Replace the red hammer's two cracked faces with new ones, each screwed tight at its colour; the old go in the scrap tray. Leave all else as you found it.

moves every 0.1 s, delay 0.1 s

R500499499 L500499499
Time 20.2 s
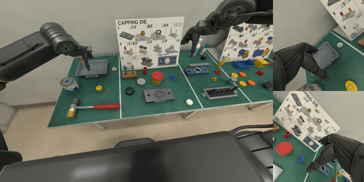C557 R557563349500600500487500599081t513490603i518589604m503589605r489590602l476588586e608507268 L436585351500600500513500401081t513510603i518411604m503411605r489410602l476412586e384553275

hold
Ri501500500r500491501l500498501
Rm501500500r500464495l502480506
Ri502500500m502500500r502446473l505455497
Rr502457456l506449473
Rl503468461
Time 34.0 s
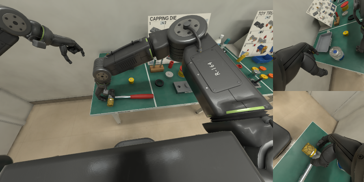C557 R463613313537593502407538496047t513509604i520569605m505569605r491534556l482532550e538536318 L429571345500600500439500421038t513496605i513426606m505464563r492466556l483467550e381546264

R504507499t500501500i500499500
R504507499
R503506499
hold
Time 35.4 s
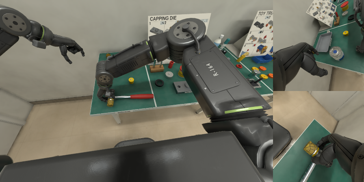C557 R464616313537593502407538497033t513516605i520561606m505562605r491534556l482532550e538538318 L429571345500600500439500421038t513496605i513426606m505464563r492466556l483467550e381546264

Rt500504499i500496499m500498499
Rt502522494i499488497m500490496r500500498l500501498
Rt504537484i498479493m499482492l501500498
Rt505542478i497476491m499479490r500500497l501500498
Rt505541479l501500498
Rt505542478i497475490m500478490r500500498
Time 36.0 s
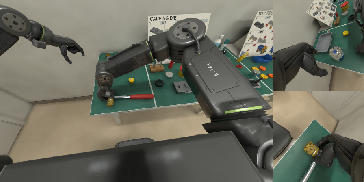C557 R464616313537593502407537497027t513520604i520559605m505559605r492534553l482533548e538538318 L429571345500600500439500421038t513496605i513426606m505464563r492466556l483467550e381546264

Rr500500498l500500498
Rr500500498l500500498
hold
Rt505543477r500500498l500500498
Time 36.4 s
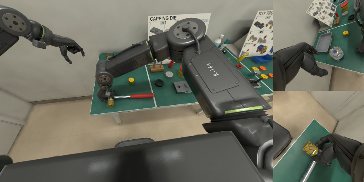C557 R464616313538593502407538497026t514519604i523558605m510558604r492534551l482533546e538538318 L429571345500600500439500421038t513496605i513426606m505464563r492466556l483467550e381546264

Rt502528490i495485496m495486495l500500499
Rt500505499i499498499m499498499r500500501l500500501
Rt500499500i500501500m501501500
Rt500499500i501501500m502501500
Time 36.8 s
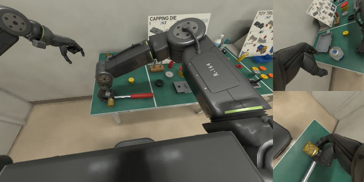C557 R464616313538593502407538497029t514518605i523559605m509559605r492533550l482533545e538538318 L429571345500600500439500421038t513496605i513426606m505464563r492466556l483467550e381546264

Rt500499500i501502500m501502500
Rt500499500i501502500m501502500
Rt500493499i500507500m499507500r500500501l500500501
Rt499489499i498509500m497510500r500500502
Rt499493500i497507500m496507501l501499502
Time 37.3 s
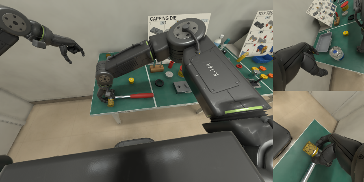C557 R464616313538593502407538497036t514515605i524562605m511563605r492533551l482533546e538538318 L429571345500600500439500421038t513496605i513426606m505464563r492466556l483467550e381546264

Rt499498500m496503500r500500502l501499502
Ri498501500r500500502l500500501
Rl500500501
Rr500500501l500500501
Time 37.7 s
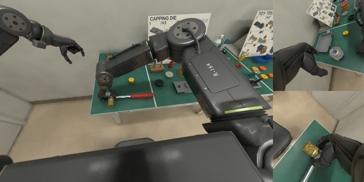C557 R464616313537593502407538497049t513508604i521569605m506570605r492533554l482532548e538538318 L429571345500600500439500421038t513496605i513426606m505464563r492466556l483467550e381546264

Rr500500501
hold
Rl500501501
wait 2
R500496500
R499493500
R498491502
R497491504
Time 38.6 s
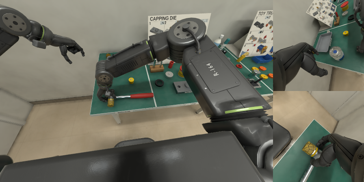C557 R464615313537593502407538497048t513509604i520569605m506570605r492533555l482533550e538537318 L429571345500600500439500421038t513496605i513426606m505464563r492466556l483467550e381546264

R498493508
R499494511
R500496512
R501498512
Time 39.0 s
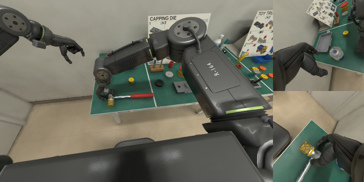C557 R463613315537593502407538496048t513509604i520569605m506570605r492533555l482533550e538537318 L429571345500600500439500421038t513496605i513426606m505464563r492466556l483467550e381546264

R501499508
hold
hold
hold
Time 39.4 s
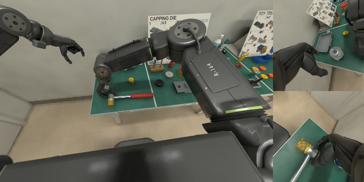C557 R463613318538593502407538496048t513509604i520569605m506570605r492533555l482533550e538538318 L429571345500600500439500421038t513496605i513426606m505464563r492466556l483467550e381546264

hold
R501500500t500501500
R502502500500499500500
R503504500i500499500m500499500
R505505500500498500500
R505506499500498500500e501502500
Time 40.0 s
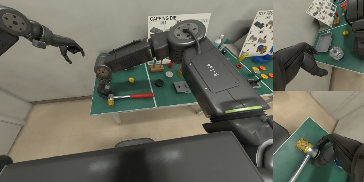C557 R463613319538593502407538496048t513509604i520569605m506569605r492533555l482533550e539539318 L429571345500600500439500421038t513496605i513426606m505464563r492466556l483467550e381546264

R505506499500498500500
R505506499500498500500
R504504500
hold
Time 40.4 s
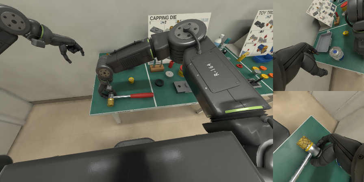C557 R465615319538593503408538494047t513509604i520569605m506569605r492533555l482533550e539538318 L429570345500600500439500421038t513496605i513426606m505464563r492466556l483467550e381546264

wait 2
Rt500502500i500499500
Rt500505500i500495500m500495500
Rt500505500
Rt500505500i500495500m500495500
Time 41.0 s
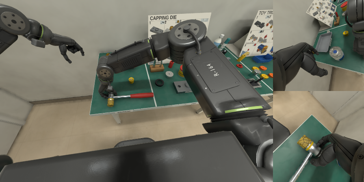C557 R465615319538593503408538493044t513511604i520567605m506568605r492533555l482533550e539539318 L429570345500600500439500421038t513496605i513426606m505464563r492466556l483467550e381546264

Rt500504500i500498500m500495500
Rt500504500i499500500m500501500
Rt500503500
Rt500504500
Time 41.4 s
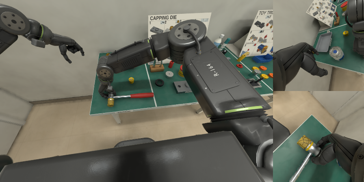C557 R465615319538593503408538493035t513517604i520564605m506565605r492533555l482533550e539539318 L429570345500600500439500421038t513496605i513426606m505464563r492466556l483467550e381546264

hold
Rt500503500i501500500
Rt499503500
hold
Rt500502500i500498500m499498500
Rt502519494i499489498m499490498r500501499l500500498
Rt504534484i498480495m499482494r500500497
Rt505540478i498477493m499479492
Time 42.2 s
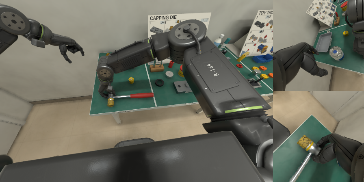C557 R465615319538593503408538493030t513522604i520564605m505564605r492533555l482533550e539539318 L429570345500600500439500421038t513496605i513426606m505464563r492466556l483467550e381546264

Rr500500498l501500498
Rt505540478i497476493m500478492r500500498
R501500499i497476492r500500498l501500498
Rr500500498l500500498
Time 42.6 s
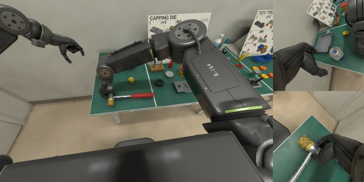C557 R465615319538593503408538493027t513524604i520563605m505563605r492534552l483533547e539539318 L429570345500600500439500421038t513496605i513426606m505464563r492466556l483467550e381546264

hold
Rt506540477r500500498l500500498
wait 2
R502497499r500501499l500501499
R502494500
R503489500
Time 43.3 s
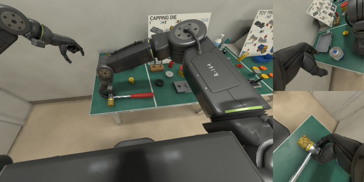C557 R465615319538593503408538493027t513523604i520563605m506563605r492534549l482533544e539538318 L429570345500600500439500421038t513496605i513426606m505464563r492466556l483467550e381546264

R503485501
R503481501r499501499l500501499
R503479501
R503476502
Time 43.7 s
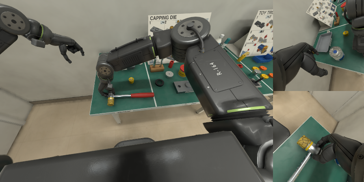C557 R466612319537593503408538493027t514523604i520563605m506563605r492534548l482534543e541537318 L429570345500600500439500421038t513496605i513426606m505464563r492466556l483467550e381546264

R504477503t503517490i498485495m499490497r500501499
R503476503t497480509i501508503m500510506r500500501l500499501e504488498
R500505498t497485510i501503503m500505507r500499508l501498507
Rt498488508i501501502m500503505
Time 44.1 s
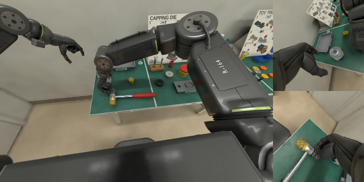C557 R466604320537593503408537493000t515546597i519551603m505545600r491535547l482535543e543533318 L429570345500600500439500421038t513496605i513426606m505464563r492466556l483467550e381546264

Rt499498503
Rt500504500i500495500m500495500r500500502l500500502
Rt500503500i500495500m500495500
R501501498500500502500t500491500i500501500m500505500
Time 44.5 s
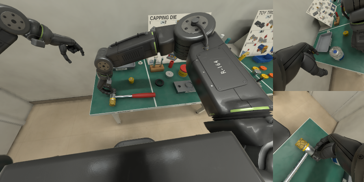C557 R466607320538593503408538493002t512535605i520552605m505547605r491534555l482533550e542535318 L429570345500600500439500421038t513496605i513426606m505464563r492466556l483467550e381546264

R502501499500499504500t500485500i500508500m500512500
R502502499499498507500t500480500i500514500m500518500
R503502499498497509500t500480500i500517500m500518500
R503503499498496511500m500513500
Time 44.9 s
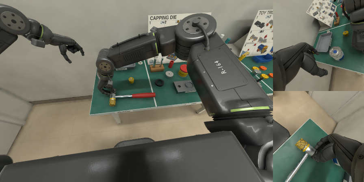C557 R466608320535594503407535492021t513523605i520557605m505557606r491534555l482533550e543535318 L429570345500600500439500421038t513496605i513426606m505464563r492466556l483467550e381546264

R504504498498495512500
R504504499498496512500
R503503499498496511500
R503503499498497508500
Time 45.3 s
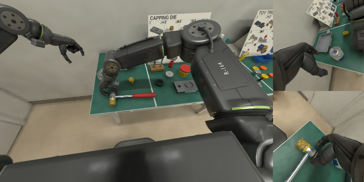C557 R466609319523597502403523487047t512510605i520569605m505569606r491534555l482533550e550539320 L429570345500600500439500421038t513496605i513426606m505464563r492466556l483467550e381546264

R502501499499498505500
hold
hold
hold
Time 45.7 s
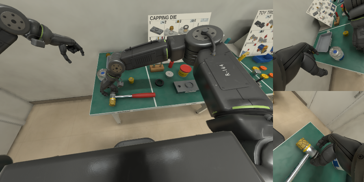C557 R466610319516599501402516484048t512509605i520569605m505569606r491534555l482533550e553542320 L429570345500600500439500421038t513496605i513426606m505464563r492466556l483467550e381546264

hold
R501501499
R501503499
R502505499
R502506499
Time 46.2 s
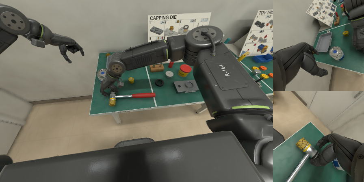C557 R466611319516599501402516484048t512509605i520569605m505569606r491534555l482533550e553542320 L429570345500600500439500421038t513496605i513426606m505464563r492466556l483467550e381546264

R502507499
R502507499
R502508499
R502508499
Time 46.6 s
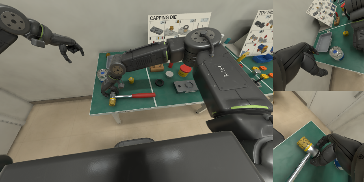C557 R467613319516599501402516485048t512509605i520569605m505569606r491534555l482533550e553544320 L429570345500600500439500421038t513496605i513426606m505464563r492466556l483467550e381546264

R503508499
R503507499
R502505499
R502504499
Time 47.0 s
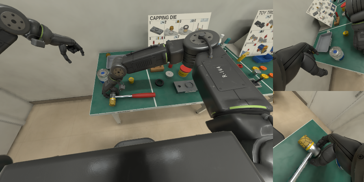C557 R467615319516599501402516484048t512509605i520569605m505569606r491534555l482533550e553545320 L429570345500600500439500421038t513496605i513426606m505464563r492466556l483467550e381546264

hold
R501502499
R501502499
R501502499
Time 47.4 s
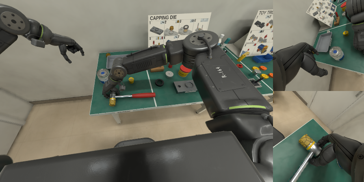C557 R467616319516599501402516485048t512509605i520569605m505569606r491534555l482533550e554546320 L429570345500600500439500421038t513496605i513426606m505464563r492466556l483467550e381546264

R501503499
R502503499
R502504499
R501499499
hold
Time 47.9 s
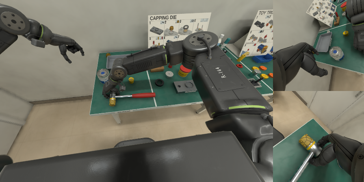C557 R467617319515599501402515485048t512509605i520569605m505569605r491534555l482533550e554547320 L429570345500600500439500421038t513496605i513426606m505464563r492466556l483467550e381546264

hold
hold
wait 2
Rt500503500i500499500m500499500
Rt501512499i499494500m500494499r500500499l500500499
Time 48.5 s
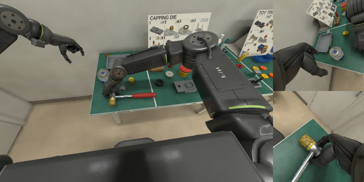C557 R467617319516599501402516485048t512509605i520569605m505569605r491534555l482533550e554546320 L429570345500600500439500421038t513496605i513426606m505464563r492466556l483467550e381546264

R500499500t502526494i499487498m500487497r500500497l500500498
Rt504540485i498479495m500480493
R500499499t504539480i498478493m499479492l501500498
Rt504537481i498477493m499479492r500500498l501500498
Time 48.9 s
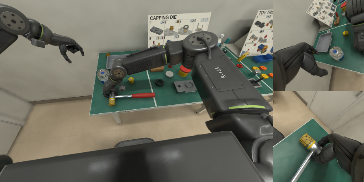C557 R467617319516599501402516484025t514524603i519562604m505561603r491534553l482533548e553546320 L429570345500600500439500421038t513496605i513426606m505464563r492466556l483467550e381546264

Ri498476493m499479493r500500498
Rr500500498l500500498
Rt505537479i499478493r500500498l500500498
Rr500500498
hold
Rt504537480r500501498l500501498
